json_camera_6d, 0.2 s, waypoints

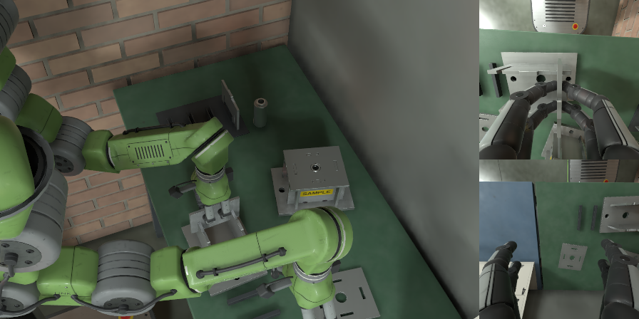R 112 260 1034, -1 60 80, -39 -74 55, 126, tips 18 -74 147, 18 74 147, -18 74 147, -18 -74 147. L -62 115 1303, -1 60 80, -39 -74 55, 0, tips 19 8 145, 18 -8 145, -18 -7 146, -18 8 145. Base. Camera 1223, 1 -60 -80
{"right": {"position": [0.112, 0.260, 1.034], "rotation": [-0.919, 0.309, -0.244, -0.394, -0.737, 0.549], "gripper": 0.126, "thumb": [0.018, -0.074, 0.147], "index": [0.018, 0.074, 0.147], "middle": [-0.018, 0.074, 0.147], "ring": [-0.018, -0.074, 0.147]}, "left": {"position": [-0.062, 0.115, 1.303], "rotation": [-0.922, 0.304, -0.241, -0.388, -0.741, 0.549], "gripper": 0.000, "thumb": [0.019, 0.008, 0.145], "index": [0.018, -0.008, 0.145], "middle": [-0.018, -0.007, 0.146], "ring": [-0.018, 0.008, 0.145]}, "base": [0.000, 0.000, 0.000]}

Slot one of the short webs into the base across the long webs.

{"right": {"position": [0.112, 0.260, 1.034], "rotation": [-0.919, 0.309, -0.244, -0.394, -0.738, 0.548], "gripper": 0.126, "thumb": [0.018, -0.074, 0.147], "index": [0.018, 0.074, 0.147], "middle": [-0.018, 0.074, 0.147], "ring": [-0.018, -0.074, 0.147]}, "left": {"position": [-0.060, 0.115, 1.304], "rotation": [-0.922, 0.306, -0.239, -0.388, -0.740, 0.549], "gripper": 0.000, "thumb": [0.019, -0.014, 0.134], "index": [0.018, 0.022, 0.127], "middle": [-0.018, 0.023, 0.128], "ring": [-0.018, -0.022, 0.127]}, "base": [0.000, 0.000, 0.000]}
